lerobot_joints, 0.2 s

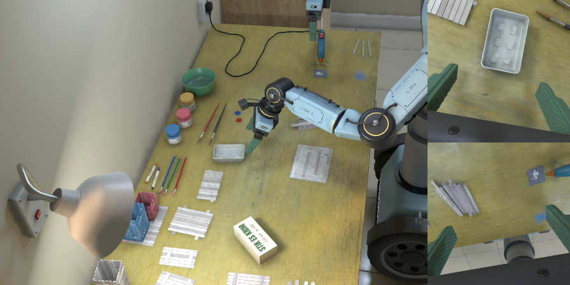R joints 88 10 -76 90 -92 103 -100, 422 14 277, 0 0 -100, 0 -100 0, 110. L joints 42 45 -42 85 41 -73 36, 576 366 84, 46 8 -88, 17 -98 0, 97. Torso joints 270. Camera 240 1619 1312, 25 -68 -69, -96 -25 -10
{"right_j1.pos": 88.4, "right_j2.pos": 9.9, "right_j3.pos": -76.3, "right_j4.pos": 90.4, "right_j5.pos": -91.5, "right_j6.pos": 103.4, "right_j7.pos": -99.9, "right_grip.pos": 100, "left_j1.pos": 41.9, "left_j2.pos": 44.5, "left_j3.pos": -41.7, "left_j4.pos": 85.3, "left_j5.pos": 40.9, "left_j6.pos": -73.3, "left_j7.pos": 36.3, "left_grip.pos": 88, "t1.pos": 270.0}

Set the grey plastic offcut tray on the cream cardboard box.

{"right_j1.pos": 88.4, "right_j2.pos": 9.9, "right_j3.pos": -76.3, "right_j4.pos": 90.4, "right_j5.pos": -91.5, "right_j6.pos": 103.4, "right_j7.pos": -99.9, "right_grip.pos": 100, "left_j1.pos": 42.4, "left_j2.pos": 42.5, "left_j3.pos": -42.3, "left_j4.pos": 81.9, "left_j5.pos": 38.5, "left_j6.pos": -70.7, "left_j7.pos": 36.1, "left_grip.pos": 88, "t1.pos": 270.0}
